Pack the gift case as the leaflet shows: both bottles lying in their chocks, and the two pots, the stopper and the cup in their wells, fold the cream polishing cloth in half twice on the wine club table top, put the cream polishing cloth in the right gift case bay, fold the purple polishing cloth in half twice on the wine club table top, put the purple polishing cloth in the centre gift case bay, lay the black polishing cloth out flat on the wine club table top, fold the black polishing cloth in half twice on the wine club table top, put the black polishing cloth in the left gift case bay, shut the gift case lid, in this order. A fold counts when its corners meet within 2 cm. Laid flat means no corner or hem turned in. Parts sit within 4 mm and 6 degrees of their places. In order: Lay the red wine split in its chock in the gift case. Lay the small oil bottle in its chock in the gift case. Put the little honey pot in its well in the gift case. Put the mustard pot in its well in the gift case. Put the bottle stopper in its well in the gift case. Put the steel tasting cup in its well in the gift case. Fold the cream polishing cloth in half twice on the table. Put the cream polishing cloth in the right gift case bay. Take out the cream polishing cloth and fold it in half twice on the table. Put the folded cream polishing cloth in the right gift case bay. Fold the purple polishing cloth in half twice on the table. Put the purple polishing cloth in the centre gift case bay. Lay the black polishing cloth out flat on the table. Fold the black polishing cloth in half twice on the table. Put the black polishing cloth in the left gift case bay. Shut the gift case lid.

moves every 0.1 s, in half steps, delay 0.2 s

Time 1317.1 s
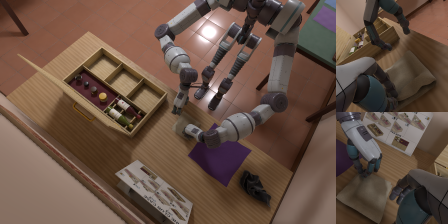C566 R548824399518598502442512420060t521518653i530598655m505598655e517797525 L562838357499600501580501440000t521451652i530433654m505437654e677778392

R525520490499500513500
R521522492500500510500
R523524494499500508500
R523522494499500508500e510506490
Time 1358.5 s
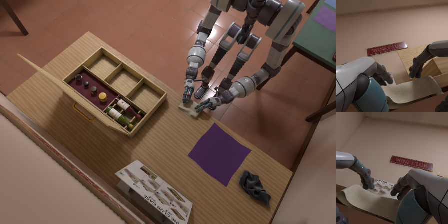C566 R561850424486543411472412462088t521504653i530612655m506612655e603845592 L581849410418542461528588538088t522496653i530388655m506388655e728844500

R493500490500502500500 L494500492
R493502490 L494500492
R493502490 L494498492
R494500492 L495498494
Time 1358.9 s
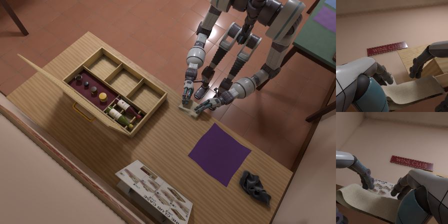C566 R560849422486543411471412462088t521504653i530612655m506612655e602845590 L580849408418542461528588538088t522496653i530388655m506388655e727844498

R495496494t500501500 L495496494
R496494495i500499500 L498494497
R497492500m500499500 L500492500t500499500i500501500m500501500
R501492504t500502500 L504492505t500496500i500503500
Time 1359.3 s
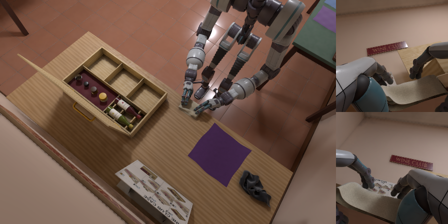C566 R559850420485543411471412462088t521504653i530612655m506612655e601846588 L578849407418542461528588538088t522496653i530388655m506388655e726844497

R503492508t500507500i500497500m500497500 L506494508t500489500i500507500m500504499
R506494508t500502500i500498500m500498500 L507494507t501480499i500513500m500507499
R507494510t500506500i500496500m500498500 L507494507t500501500i499500500m500502500
R507496510t500501500i500499500m500498500 L506496508t500505500i500498500m500501501
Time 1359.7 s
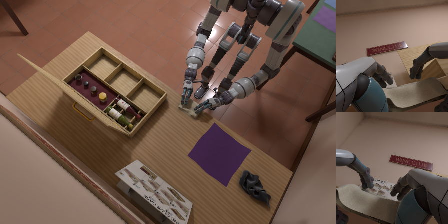C566 R559848421485543411471412462084t522506653i530611655m506611655e602846588 L579847407418542461528588538082t522492653i530391655m506389654e727844497

R507496510t500502500m500499500 L507498510t499508500i500497500m500501501
R507496510t500499500 L507496510
R506496508t500501500i500498500m500497500 L509496509i500501500
R506496508t500505500i500497500m500498500 L507496507
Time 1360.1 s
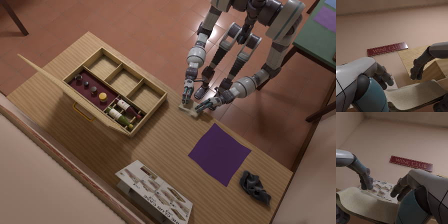C566 R560847423485543411471412462078t522510653i530608655m506608655e603845590 L580846409418542461528588538077t522490653i530394655m506393655e728844499

R506496508t500501500i500499500m500499500 L507496507t500498500i500501500
R506496508t500501500i500498500m500497500 L506494508t500494500i500503500m500502500
R507496507t500506500i500496500 L507494510t500497500m500503500
R509496509t500502500i500498500m500498500 L507494510t500496500m500502500
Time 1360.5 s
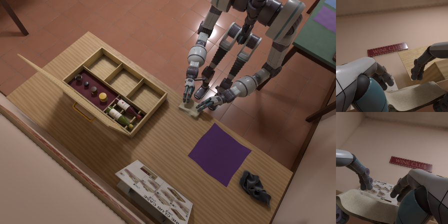C566 R561846425485543411471412462074t522512653i530606655m506607655e604845592 L582846411418542461528588538075t521490653i530395655m506394655e730843500

R507494510t500503500i500496500m500496500 L507494510t500501500
R506494508t500503500m500498500 L506494508t500498500i500503500m500503500
R504492505t500499500i501500500m500499500 L505494506t500493500i500505500
R504492505t500502500i500498500m500498500 L505494506t500501500i500501500m500501500
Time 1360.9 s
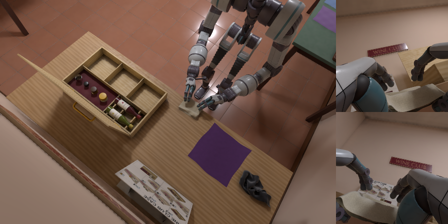C566 R563845426485543411471412462068t522515653i530603655m506604655e606844594 L583844413418542461528588538068t522485653i530397655m506397655e731843502

R504492505t499503500i500495500m500495500 L505494504t500498500i500502500m500503500
R505494506 L505494504t500501500m500501500
R505494506t500504500i500495500m500495500 L505494504t500491499i500506499m500503499
R502494506t500501500i500499500m500499500 L504492505t500499500i500502500m500502500
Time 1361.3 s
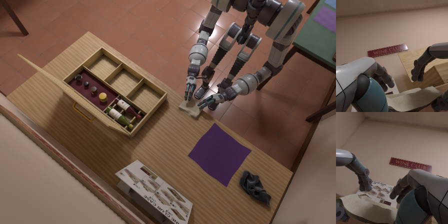C566 R564843427485543411471412462063t522517653i530600655m506601655e607844595 L584843414418542461528588538064t521484653i530400655m506399655e732842504

R501492504t501509499i500493499m500496499 L502492503t500497500i500504500m500505500
R501492502t500501500i500498500m500498500 L502492503t500497500i500504500m500505500
R503494500t500503500i500495500m500495500 L502494503t500496500i500505500m500505500
R504496502i500500501m500499500 L502494503t500496500i500504500m500505500
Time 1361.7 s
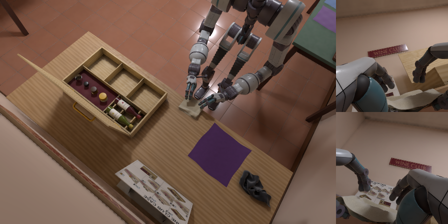C566 R564842429485543411471412462055t521521653i530595655m506596655e607844596 L585841415418542461528588537056t521480653i530404654m506403655e733842504

R502494503t500510499i500494499m500497499 Lt500497500i500504500m500505500
Rt500501500i500498500m500498500 L501494502t500497500m500504500
R500494503t500503500i500496500m500495500 L500494500t500497500i500503500m500504500
Rt500501500 L500494500t500497500
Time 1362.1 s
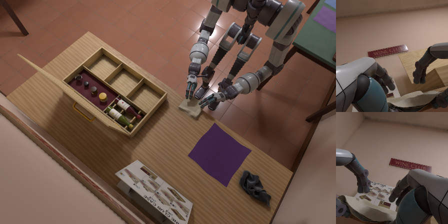C566 R565841429485543411471412462047t522525653i530591655m506593654e608844597 L586840415418542461528588538046t522476653i530410654m506409655e734842505

R501496502t500505500i500497500m500499500 Lt500496500i500503500
Rt501513498i500492498m500497499 Lt500501500i500499500
Rt500499500i500499500m500499500 Lt500499500i501500500
Rt500497500m500500501 Lt500493499i500504499m500503499
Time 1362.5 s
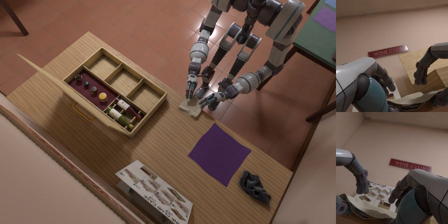C566 R565840430485543411471412462039t522529653i530587655m506588654e608843597 L586839415418542461528588538039t522472653i529413654m506413655e734842505

Rt499494501m500499501 L501500502t499500500i500499500m500501500
R500498500 Lt499500500i500499500
L501498502t500502501i500499501
hold
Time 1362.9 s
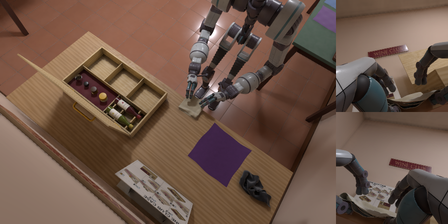C566 R565840430485543411471412462037t522530653i530586655m506588655e608843597 L586839415418542461528588538033t522468653i530415654m506415654e734842505

hold
hold
R501502502t500501500i500499500m500499500 L500502500t500498500i500501500m500501500
Rt500503500i500498500 L500504500t500497500i500503500m500502500
R501504502t500507499i500495499m500498499 L501504502i500502500m500501500
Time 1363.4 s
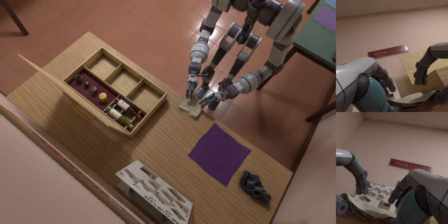C566 R565840430485543411471412462037t521529653i530586655m506586655e608843597 L586839415418542461528588538036t521470654i530414655m506414654e734842505

R501504502t500503500i500497500m500497500 L503504500t500493499i500504499m500502500
R502504503t500501500i500499500m500499500 L503504500t500497500i500503500m500503500
R502504503t500501500i500499500m500499500 L503506500500502500500i500502500m500501500
R501504502498498501500t500499500i500499500m500499500 L501506502t500496499i500503499m500502499
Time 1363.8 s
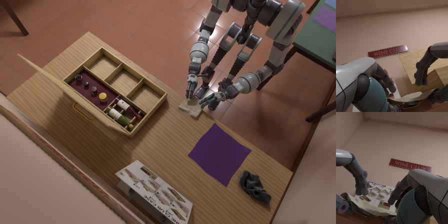C566 R565840430485543411471412462029t521534653i530582654m506584654e608843598 L586840416418542461528588538031t522467653i530417655m506416654e734842505

R501504502t500503500i500496500m500495500 L500506503t500498500i500502500m500502500
R500504503t500503500i500496500 Lt500495500i500504500m500505500
R501504504t500505500i500495500m500495500 L500504503
R501504502i500495500m500495500 L501504502t500496500i500504500m500505500
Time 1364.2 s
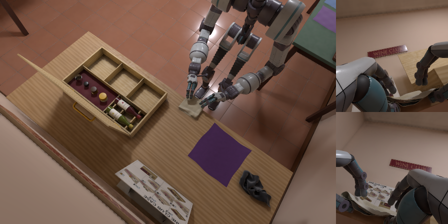C566 R565841430486542411472412463028t521534653i530581654m506582654e607843598 L587841416418542462528588537023t522463653i530420654m506418654e735841504

R503504500t500504500i500495500m500495500 L501506502t500496500i500505500m500505500
R501504502i500495500m500495500 L501504502t500496500m500505500
R502504503t500503500i500495500m500495500 L501504502t499496500i500505500m500505500
R502504503t500503500i500495500m500495500 L502504503t499495500i500505500m500505500
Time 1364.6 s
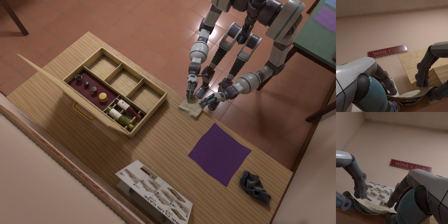C566 R566842431486542410472412463016t522539653i530575655m506576655e607843599 L587842416418542462528588537014t522459653i530424655m506424654e735841505

R502504503t500503500i500495500m500495500 L502506503t500495500i500505500m500505500
Rt500503500i500495500m500495500 Lt500495500i500505500m500505500
R500502500t500504500i500495500m500495500 Lt500495500i500505500m500506500
Ri500494500m500495500 Lt500494500i500506500m500506500
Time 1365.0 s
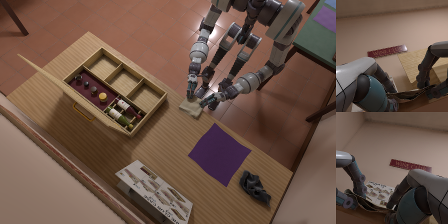C566 R566843431486542411472412463007t522542653i530569655m506570655e607843599 L587843417418542462528588537004t521454654i530430655m506429655e736841505

Rt500504500i500494499m500494499 Li500507499m500507499
R501502502t500506500m500494499 Lt500495499m500505499
Rt500503499m500498499 Lt501488497i500507498m500505498
Rt500509497i500493498m500496498 Lt501483495i499510497m500506497
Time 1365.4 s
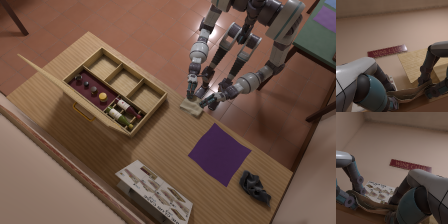C566 R566843431486542410472412463002t522543654i530564655m506565655e607843599 L587843417418542462528588537001t521454655i530433656m506433656e736841505

Rt501514496i499490497m500494497 Lt501480494i499512496m500507496
Rt501517495i499489496
hold
hold
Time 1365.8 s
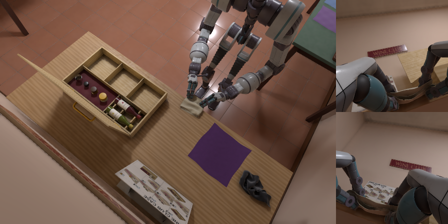C566 R566843432486542410472411463001t521542654i530563655m506564655e608843600 L587843417418542462528588537000t521454655i530434656m505434656e736841505

hold
hold
R499494498503500498500 L500496500502500499500
R499488498505500496500 L502490499505500496500
R499482498506500495500 L500484497506500495500
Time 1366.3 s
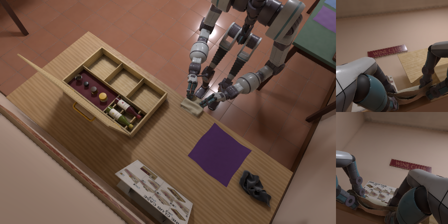C566 R566843432486542411472412463000t521542654i529562655m505563655e608843600 L587843417418542462528588537000t521454655i530434656m505435655e736841505

R499480498506500495500 L498480497508498494500
R498478497508500494500 L496480495508498494500
R498478497507500493500 L496478495508500494500
R498478497507500493500 L496478495508500494500
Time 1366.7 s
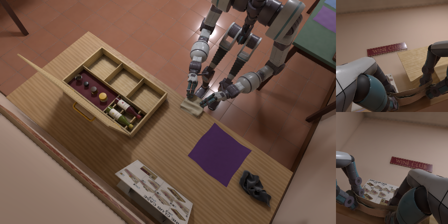C566 R566840431487546412469414459000t521542654i529562655m505563655e609843599 L587840416419546464531586541000t521454655i530434656m505435655e735841506

R496478495508500494500 L496478495508500494500
R496476495510500493500 L496478495510500493500
R495476494513500491500 L495474494510500490500
R494474492515500489500 L495474489512500489500
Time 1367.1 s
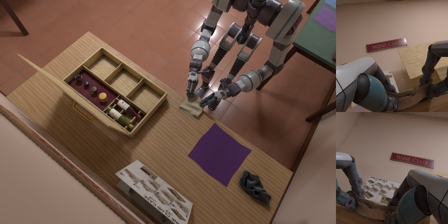C566 R566836431490552415465418454000t521542654i529562655m505563655e611844597 L586836416421552466534582546000t521454655i530434656m505435655e734842505

R490472490515500489500 L493472487515500489500
R492472489515500489500 L493474487516500488500
R492472489516500488500e501510457 L492472489516500488500
R492470489516500488500e488510457 L492472489516500488500
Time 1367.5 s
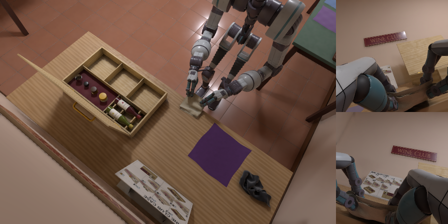C566 R564831429494560420460425447000t521542654i529562655m505563655e613845591 L585831414425560471540575553000t521454655i530434656m505435655e731843502

R491470487516500488500e476508456 L491470487516500488500
R489470485516500488500e460508458 L491470487515500487500
R489470485518500487500e442506458 L489470485515500487500
R487472485518500487500e428504458 L488472487517500486500
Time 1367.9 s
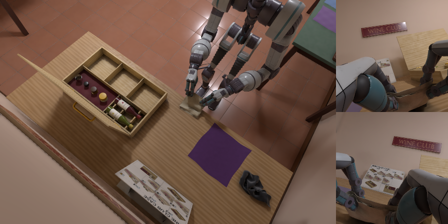C566 R563826427499569427454435439000t521542654i529562655m505563655e611847583 L584826412430569479546565561000t521454655i530434656m505435655e725845496

R488470484518500487500e417500456 L487470485518500487500
R487472482518500487500e408496455 L487472482518500487500
R487470482518500487500e402490452 L487472482517500486500
R487470482518500487500e398484450 L487470482517500486500
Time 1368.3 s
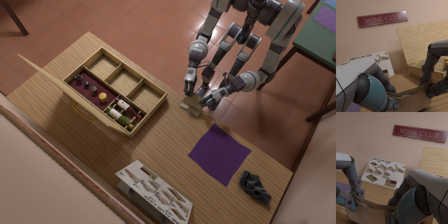C566 R561820424506577436449448432000t521542654i529562655m505563655e598848574 L582820409437577487551553568000t521454655i530434656m505435655e716846487

R486468483518500487500e401478448 L488468484518500487500
R487468485518500487500e422480443 L488468484518500487500
R488466487516500488500 L488466487515500487500
R488466487516500488500 L489468485513500488500e463482425
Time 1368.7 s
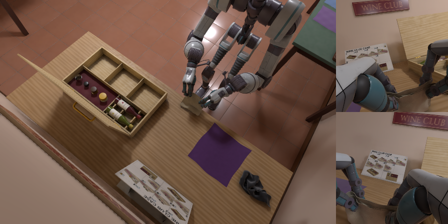C566 R559815421513583446444461427000t521542654i529562655m505563655e578845564 L579815406444583497555539574000t521454655i530434656m505435655e706846475

R488464487515498489500 L489466485515500489500e480472411
R491464487515498489500 L491466484515500489500e476470416
R491464487515500489500 L491466484515500489500
R489466488515500489500 L491466487513500488500
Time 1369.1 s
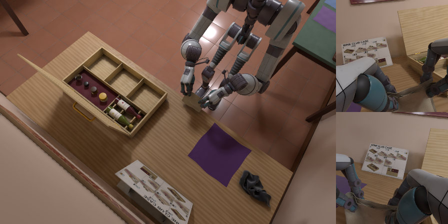C566 R557808419520587456442474423000t521542654i529562655m505563655e569842551 L577809404451587506558527577000t521454655i530434656m505435655e698842460

R489464488513500491500 L489464488513500488500
R492466489511500492500e452468453 L490464490511500492500
R493466490510500493500e437462467 L494466492510500493500
R493468493508500494500e445466471 L495466494508500494500
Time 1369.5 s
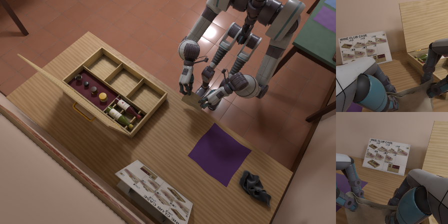C566 R555801417527589464440486421000t521542654i529562655m505563655e563837538 L576802401458590515559514579000t521454655i530434656m505435655e689837448

R494466495506500495500e467474465 L496464495506502495500
R496466495506500495500e482478461 L496466495506502495500
R496464495506500495500 L498466494506500495500
R496466495506498495500 L495466494506500495500
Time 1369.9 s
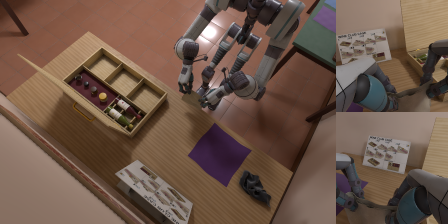C566 R554794415530590470440494421000t521542654i529562655m505563655e553831532 L575795400462590521560507580000t521454655i530434656m505435655e682833441

R496470495506498495500 L496468495504500495500e488470457
R496476495505500496500 L496474498504500495500e504470455
R498482497 L499484496e512476462
R502490499 L500492497e508488480
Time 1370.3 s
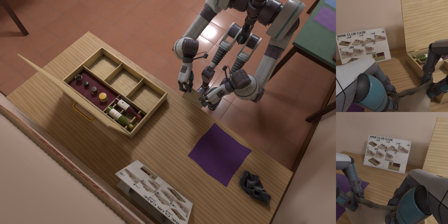C566 R553788414534590474440499420000t521542654i529562655m505563655e550827524 L574788399465590524560502580000t521454655i530434656m505435655e677828434

hold
R500498500
hold
hold
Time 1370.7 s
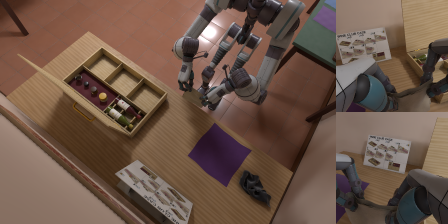C566 R553785414534590475440500420000t521542654i529562655m505563655e549825521 L574786399466591525560500580000t521454655i530434656m505435655e678824429

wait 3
B500499500
B500497500
B500494500
B500492500
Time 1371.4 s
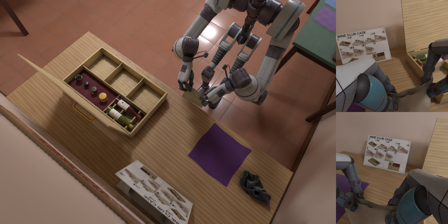C566 R553785414534590475440500420000t521542654i529562655m505563655e549825522 L574786399466591525560500580000t521454655i530434656m505435655e678824429

B500489500
B500487500
B500485500
B500483500
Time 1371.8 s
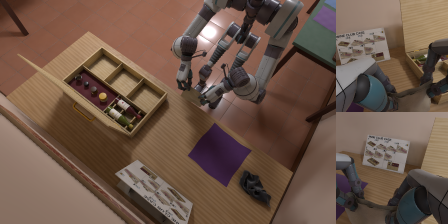C566 R550785416534590475440500420000t521542654i529562655m505563655e546825523 L571786401466591525560500580000t521454655i530434656m505435655e676824431

B499480500
B499478501
B500476501
B500474500
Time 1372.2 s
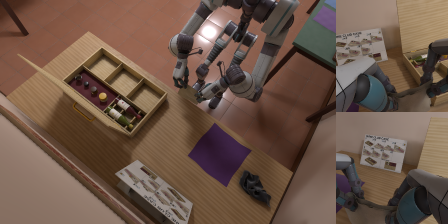C566 R545785420534590475440500420000t521542654i529562655m505563655e541825528 L566786405466591525560500580000t521454655i530434656m505435655e670824435

B500472500
B499471500
B499469500
B499467500
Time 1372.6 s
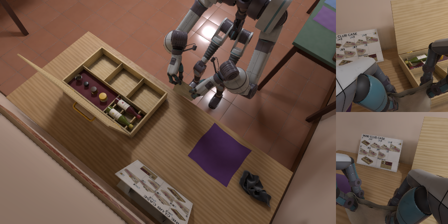C566 R537785426534590475440500420000t521542654i529562655m505563655e532825534 L558786411466591525560500580000t521454655i530434656m505435655e662824442

B500465501
B500464501
B500463500
B499462500
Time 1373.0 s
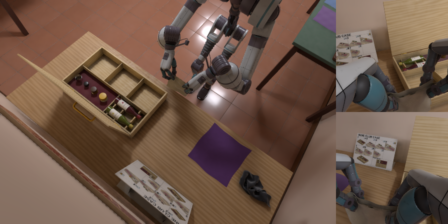C566 R526785434534590475440500420000t521542654i529562655m505563655e522825542 L547786419466591525560500580000t521454655i530434656m505435655e651824450

B499461500
B499460501
B500459501
B500458500
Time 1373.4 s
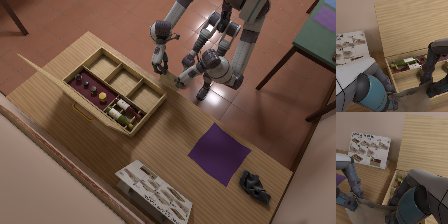C566 R514785443534590475440500420000t521542654i529562655m505563655e509825551 L535786428466591525560500580000t521454655i530434656m505435655e639824459

B500458500
B499458500
B499457501
B499457501
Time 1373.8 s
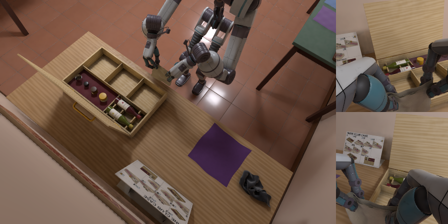C566 R500785453534590475440500420000t521542654i529562655m505563655e495825561 L521786438466591525560500580000t521454655i530434656m505435655e625824469

B500457501
B500458500
B500458500
B499458500
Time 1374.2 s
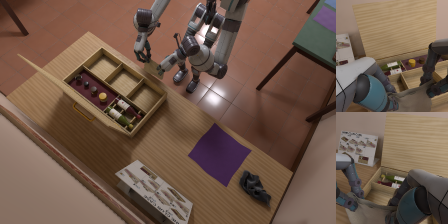C566 R486785463534590475440500420000t521542654i529562655m505563655e481825571 L507786449466591525559500580000t521454655i530434656m505435655e611824480

B499458500
B499459500
B500460501
B500462501
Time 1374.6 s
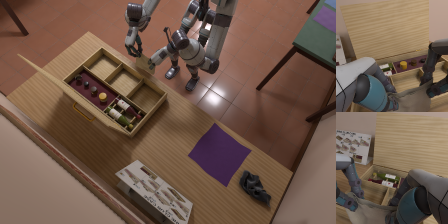C566 R472785474534590475440500420000t521542654i529562655m505563655e467825581 L493786459466591525559500580000t521454655i530434656m505435655e597824490

B499463500
B499464500
B499465500
B500466501
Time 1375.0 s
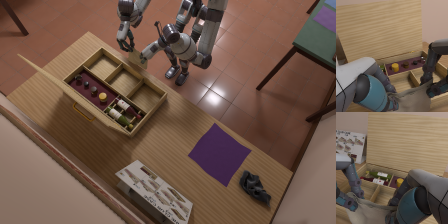C566 R459785483534590475440500420000t521542654i529562655m505563655e454825591 L480786468466591525559500581000t521454655i530434656m505435655e585824499

B500468500
B500469500
B500471500
B499473501
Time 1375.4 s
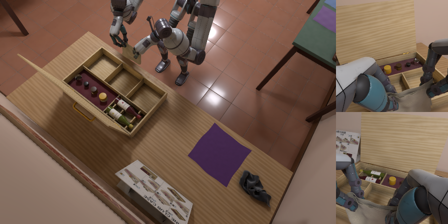C566 R448785491534590475441500420000t521542654i529562655m505563655e443825599 L469786476466591525559500581000t521454655i530434656m505435655e573824507

B499476501
B500478500
B500480500
B500481500
